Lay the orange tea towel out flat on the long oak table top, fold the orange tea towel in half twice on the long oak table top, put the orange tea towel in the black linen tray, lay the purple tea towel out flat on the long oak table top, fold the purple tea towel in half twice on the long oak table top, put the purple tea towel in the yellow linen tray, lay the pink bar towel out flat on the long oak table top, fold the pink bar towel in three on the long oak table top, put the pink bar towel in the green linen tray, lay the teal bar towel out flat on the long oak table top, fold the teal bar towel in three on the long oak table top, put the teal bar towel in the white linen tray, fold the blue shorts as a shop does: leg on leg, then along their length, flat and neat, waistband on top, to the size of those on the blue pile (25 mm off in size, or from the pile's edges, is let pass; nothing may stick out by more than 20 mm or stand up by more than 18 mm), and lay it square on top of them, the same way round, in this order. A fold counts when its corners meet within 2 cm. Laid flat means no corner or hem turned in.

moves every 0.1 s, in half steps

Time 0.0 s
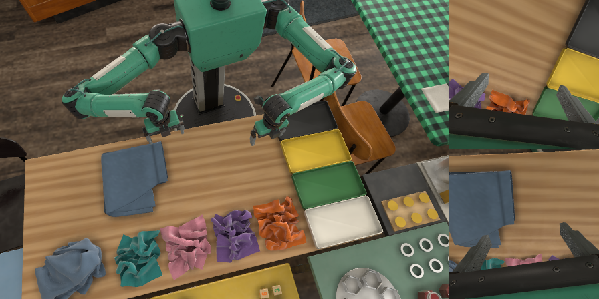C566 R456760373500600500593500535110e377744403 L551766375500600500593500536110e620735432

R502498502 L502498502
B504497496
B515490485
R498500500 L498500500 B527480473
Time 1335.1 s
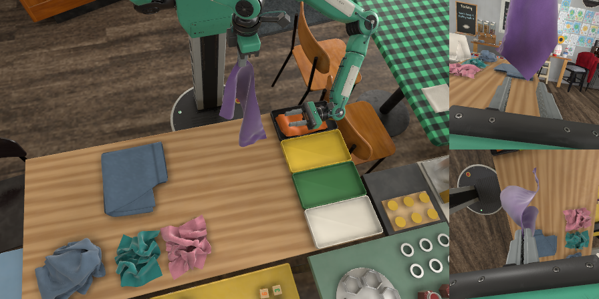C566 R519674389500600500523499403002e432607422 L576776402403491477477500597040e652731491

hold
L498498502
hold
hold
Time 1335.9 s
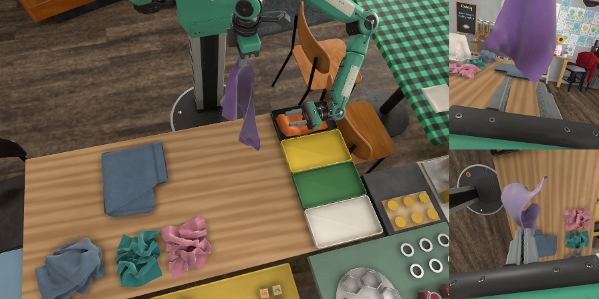C566 R519674389500600499523500403002e432607422 L576776402403491477477500597040e652731491

hold
hold
hold
hold
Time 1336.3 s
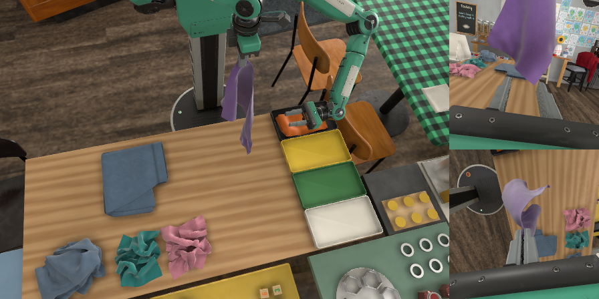C566 R519674389500600500523500403002e432607422 L576776402403491477477500597040e652731491

hold
hold
hold
hold
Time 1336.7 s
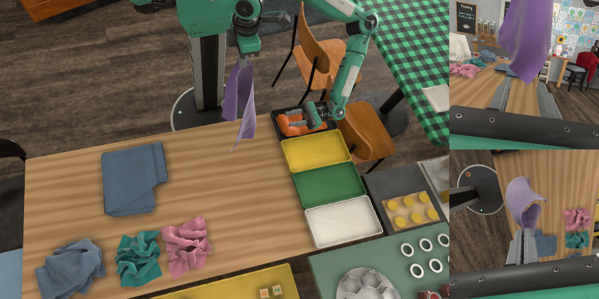C566 R519674389500600499523499403002e432607422 L576776402403491477477500597040e652731491

hold
hold
hold
hold
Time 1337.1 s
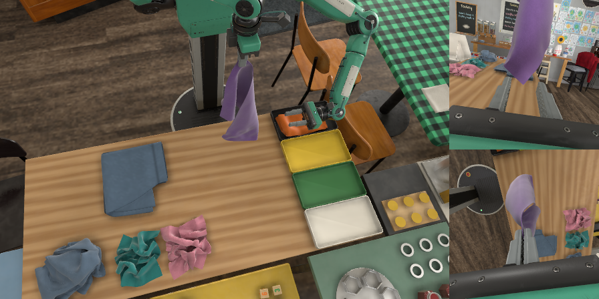C566 R519674389500600499523500403002e432607422 L576776402403491477477500597040e652731491

hold
hold
hold
hold
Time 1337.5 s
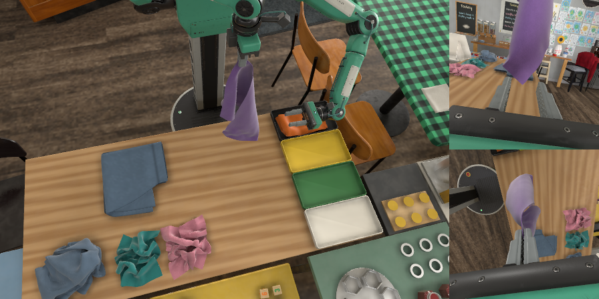C566 R519674389500600499523500403002e432607422 L576776402403491477477500597040e652731491

hold
hold
hold
hold
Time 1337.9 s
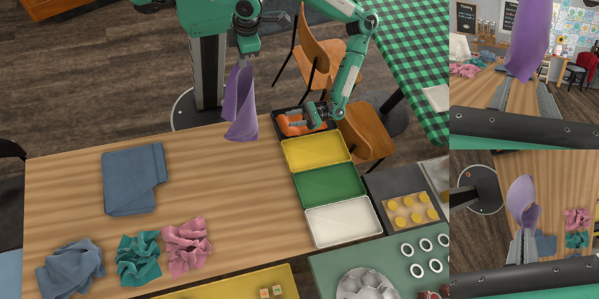C566 R519674389500600499523500403002e432607422 L576776402403491477477500597040e652731491

hold
hold
hold
hold
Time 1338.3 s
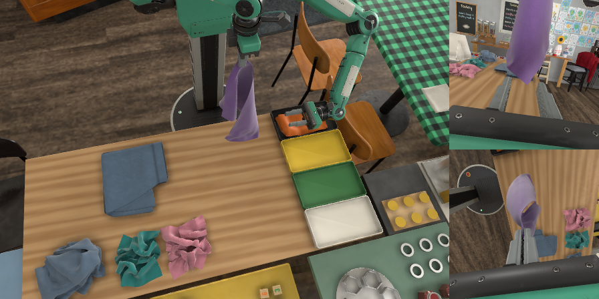C566 R519674389500600499523500403002e432607422 L576776402403491477477500597040e652731491

hold
hold
hold
hold
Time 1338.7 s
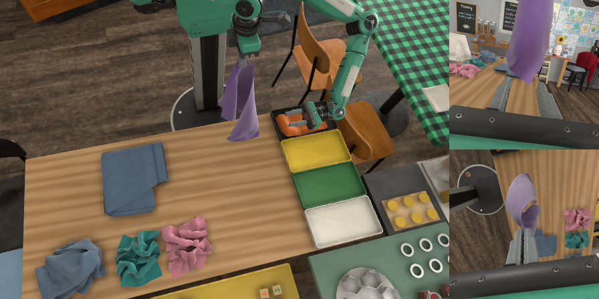C566 R519674389500600499523499403002e432607422 L576776402403491477477500597040e652731491

hold
hold
hold
hold
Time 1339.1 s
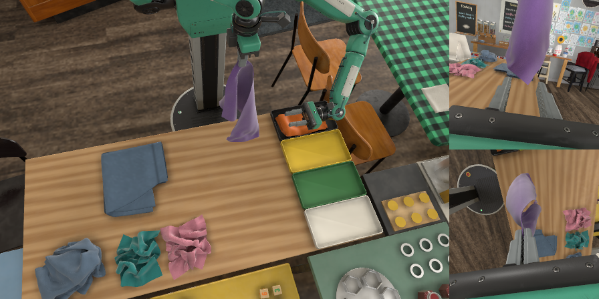C566 R519674389500600499523499403002e432607422 L576776402403491477477500597040e652731491

hold
hold
hold
hold
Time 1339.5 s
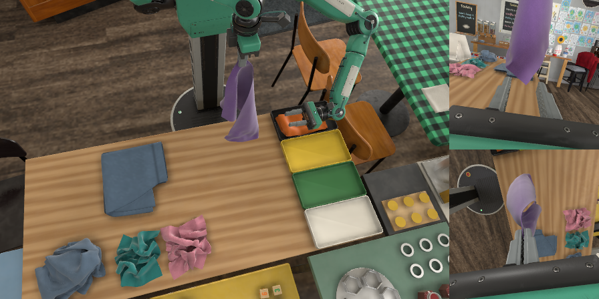C566 R519674389500600499523500403002e432607422 L576776402403491477477500597040e652731491

hold
hold
hold
hold
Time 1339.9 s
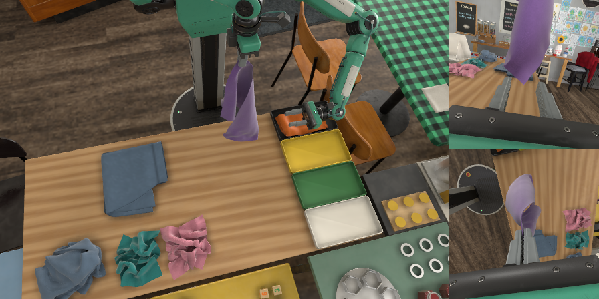C566 R519674389500600499523500403002e432607422 L576776402403491477477500597040e652731491

hold
hold
hold
hold
R496498502500510500500
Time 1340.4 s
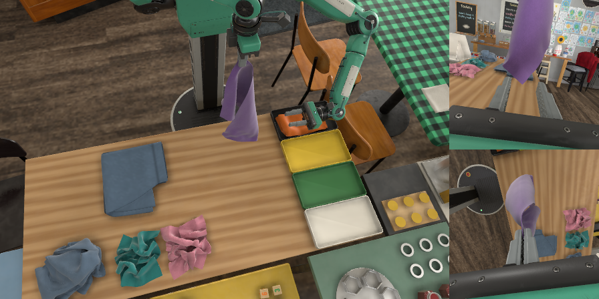C566 R519674389500600499523500403002e432607422 L576776402403491477477500597040e652731491

R496498500500520500500e505506492
R498498500500526500500e501512486 Le501496492
R498500500500526500500e503508490
R496498502500526500500
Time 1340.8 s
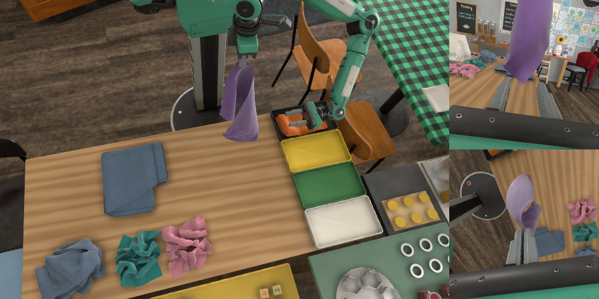C566 R520674389500600500506500400002e432608421 L576776402403491477477500597040e652730490

R496498504500526500500
R498496504500526500500e502502496
R498498504500526500500e499508486
R496500502500526500500e499506490
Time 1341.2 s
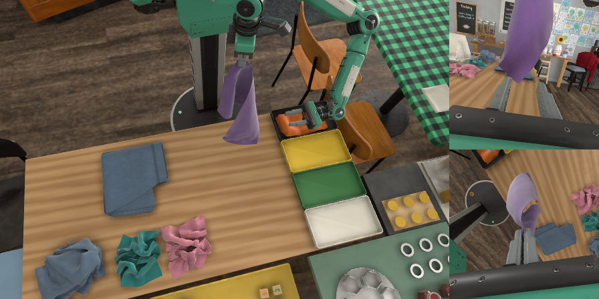C566 R520674389500600500486500401002e432608421 L576776403403491477477500597040e652730490

R496500500500526498500e504498502
R496498502500526498500e505496507
R498496504498526500500e502502496
R498498504498526500500e499510486
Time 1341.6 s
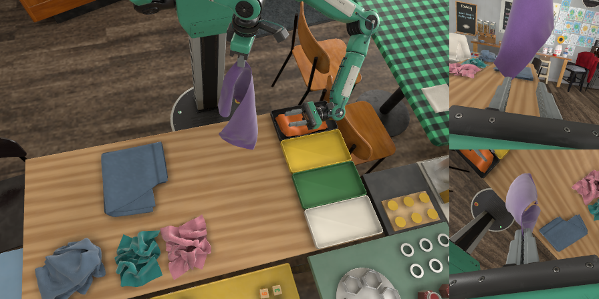C566 R520674389500600500467500406002e432608422 L576776402403491477477500597040e652730490

R496500502500526500500
R496500502502526500500
R496498502500526500500
R498496504500526500500e502502496
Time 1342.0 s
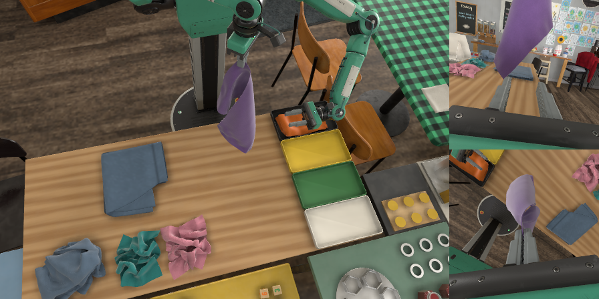C566 R519674389500600500450500414002e433607422 L576776402403491477477500597040e652730490

R498496504500524500500e499510486
R496498502500526500500e501508490
R496498500500526500500e504498500
R496496502500526500500e507494507
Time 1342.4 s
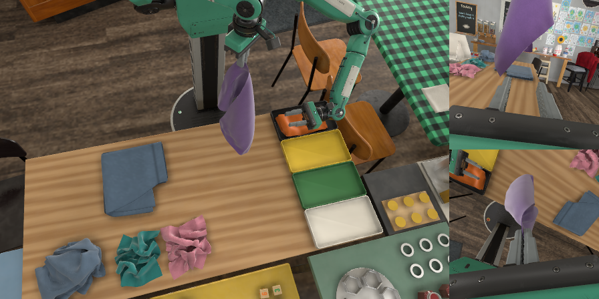C566 R519674389500600500434500425002e432608422 L576776402403491477477500597040e652730490

R498496504498526500500e502502498
R498496504498526500500e497510488
R496496502500526498500
R496496500500526498500
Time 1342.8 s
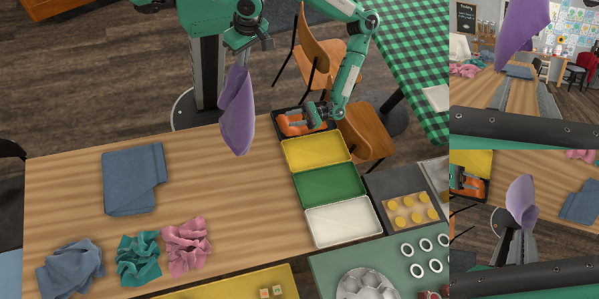C566 R520673389500600500421500439002e432608421 L576776402403491477477500597040e652730490

R496496502500526500500
R496494504500524500500
R498494504500524500500e502502496
R496496502500526500500e499510488
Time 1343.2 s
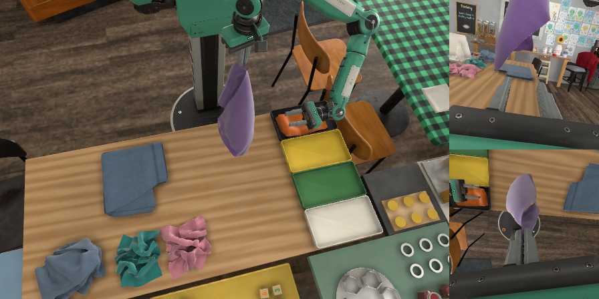C566 R520672389500600500411500455002e432607423 L576776403403491477477500597040e652730490

R496498500500526500500e503506492
R496496502500526500500
R498496504500526500500
R498496504500526500500e502502496
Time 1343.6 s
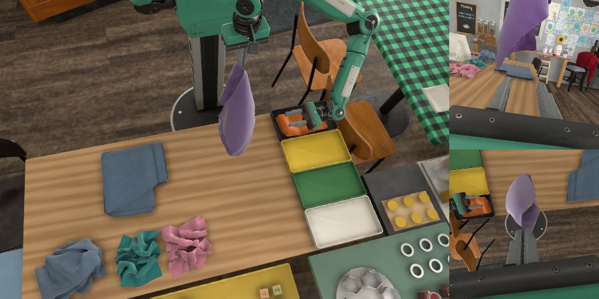C566 R519672389500600500404500473002e433607423 L576776402403491477477500597040e652730490

R498496504500526500500e497510486
R496496502500526500500e499506490
R496496500500524500500
R496496502500514500500
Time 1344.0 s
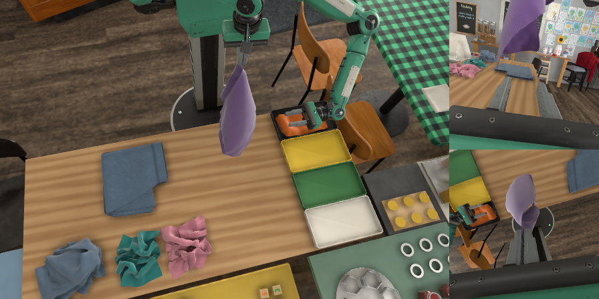C566 R519672388500600500400500492002e432607422 L576776402403491477477500597040e652730490

hold
hold
hold
hold
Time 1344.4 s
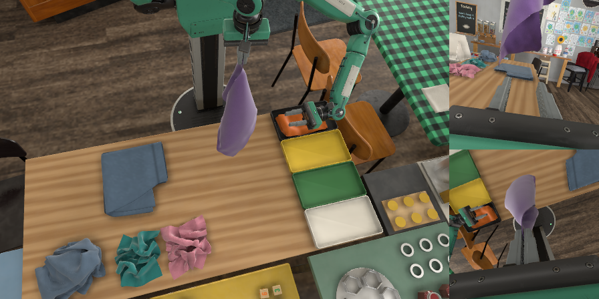C566 R519671389500600500400500494002e433607423 L576776402403491477477500597040e652730490

hold
R494498503
hold
R494498501
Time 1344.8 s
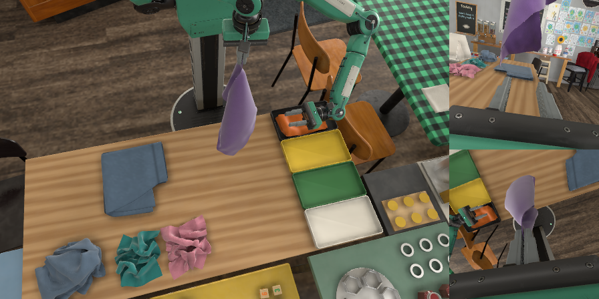C566 R519671389500600500400500494002e432607423 L576776402403491477477500597040e652730490

hold
R496498502500502500500
hold
hold
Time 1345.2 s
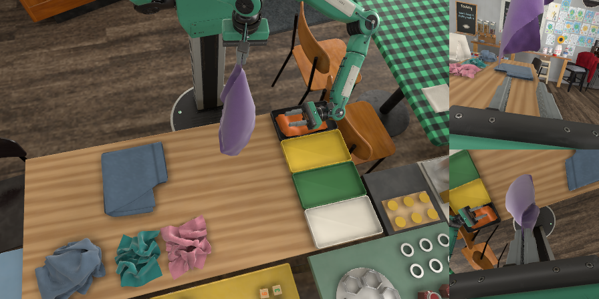C566 R519671389500600500400500494002e432607423 L576776402403491477477500597040e652730490

hold
hold
hold
hold
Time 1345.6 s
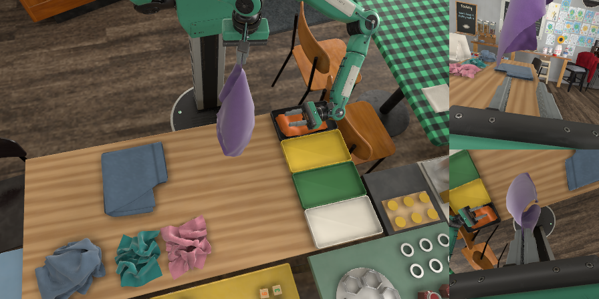C566 R519671389500600500400500495002e432607423 L576776402403491477477500597040e652730490

hold
hold
hold
hold
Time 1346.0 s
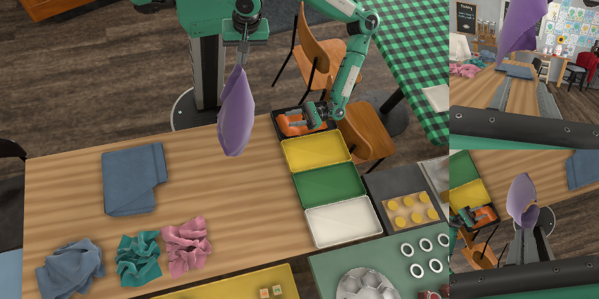C566 R519671389500600500400500495002e432607423 L576776402403491477477500597040e652730490

hold
hold
hold
hold
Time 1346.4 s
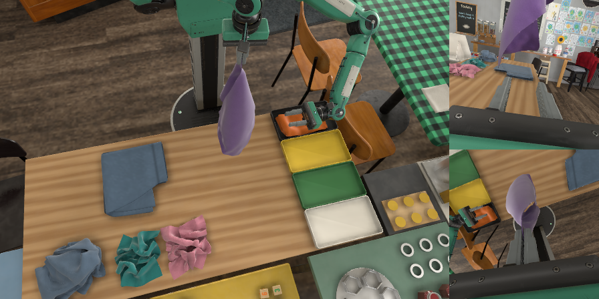C566 R519671389500600500400500495002e432607423 L576776402403491477477500597040e652730490

hold
hold
hold
hold
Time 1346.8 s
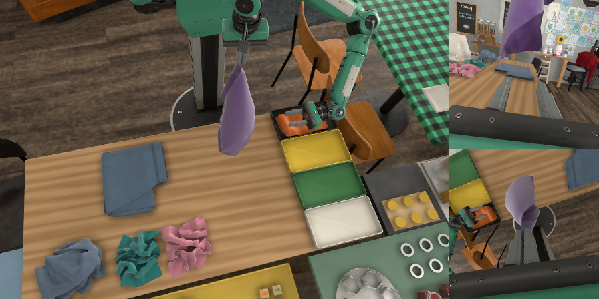C566 R519671389500600500400500495002e432607423 L576776402403491477477500597040e652730490

hold
hold
hold
hold
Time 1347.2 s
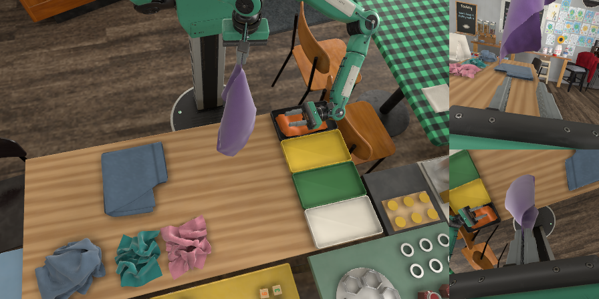C566 R519671389500600500400500495002e432607423 L576776402403491477477500597040e652730490

hold
hold
hold
hold
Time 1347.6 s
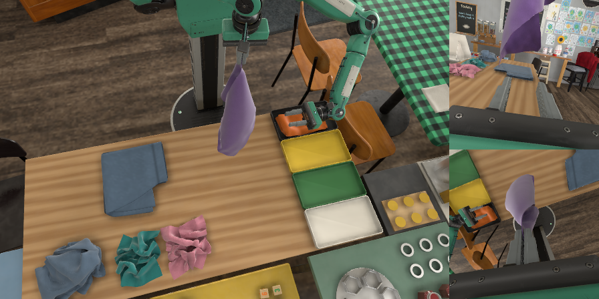C566 R519671389500600500400500495002e432607423 L576776402403491477477500597040e652730490

hold
hold
hold
hold
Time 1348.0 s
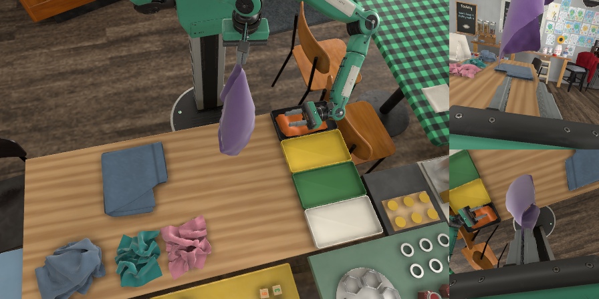C566 R519671389500600500400500495002e432607423 L576776402403491477477500597040e652730490

hold
hold
hold
hold
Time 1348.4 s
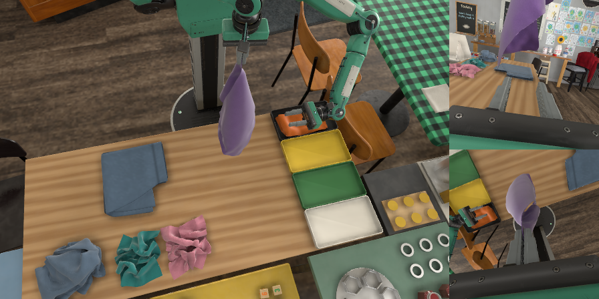C566 R519671389500600500400500495002e432607423 L576776402403491477477500597040e652730490

hold
hold
hold
hold
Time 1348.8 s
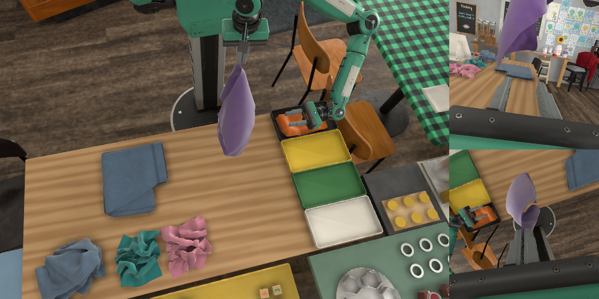C566 R519671389500600500400500495002e432607423 L576776402403491477477500597040e652730490

hold
hold
hold
hold
hold
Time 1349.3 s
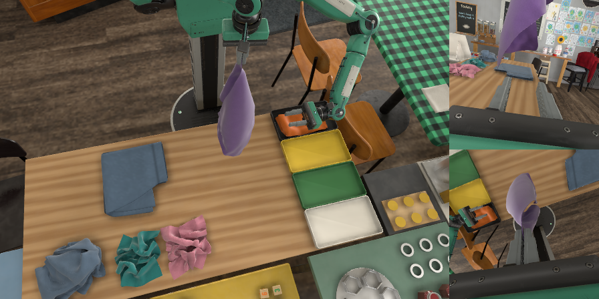C566 R519671389500600500400500495002e432607423 L576776402403491477477500597040e652730490

hold
hold
hold
hold
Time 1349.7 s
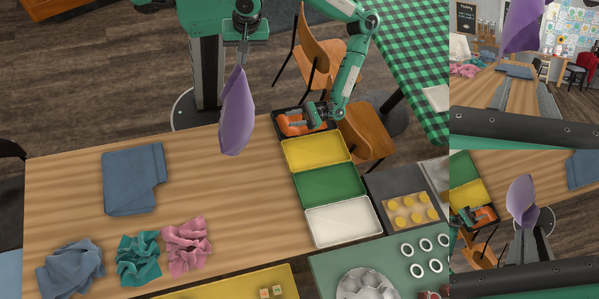C566 R519671389500600500400500495002e432607423 L576776402403491477477500597040e652730490

hold
hold
hold
hold
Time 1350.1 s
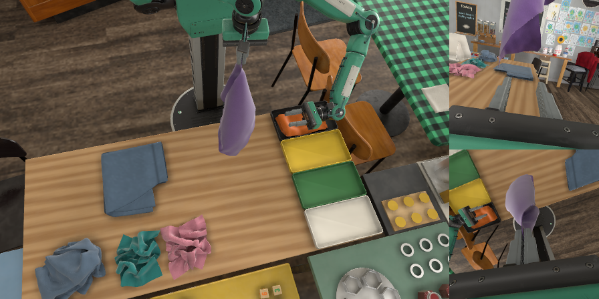C566 R519671389500600500400500495002e432607423 L576776402403491477477500597040e652730490

hold
hold
hold
hold
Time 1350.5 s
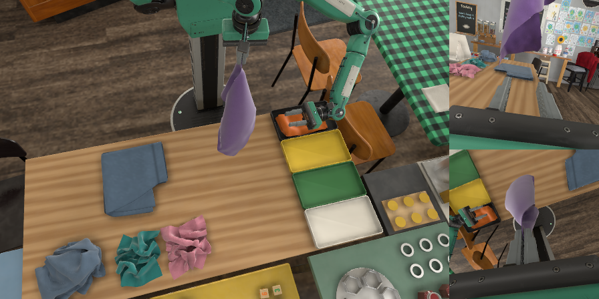C566 R519671389500600500400500495002e432607423 L576776402403491477477500597040e652730490

hold
R496498502498510498500
R496498502498520498500e501504494
R498498502500522500500e500512484
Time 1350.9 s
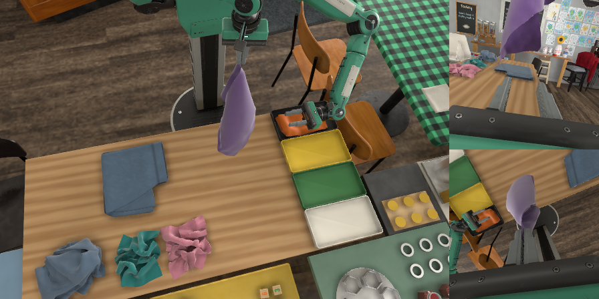C566 R519671389500600499400500504002e432607423 L576776403403491477477500597040e652730490

R498500502500522500500e503508488
R496500500500524500500
R496498502500524500500
R498496504500524500500
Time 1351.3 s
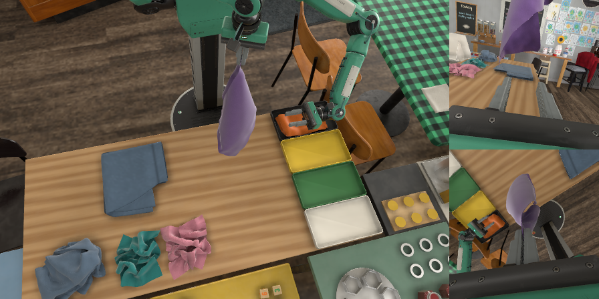C566 R519671388500600500402500521002e432607423 L576776402403491477477500597040e652730490

R498498504500524500500e502504496
R496500504500522500500e497512486
R494500501500522500500e499508490
R496498500500524500500
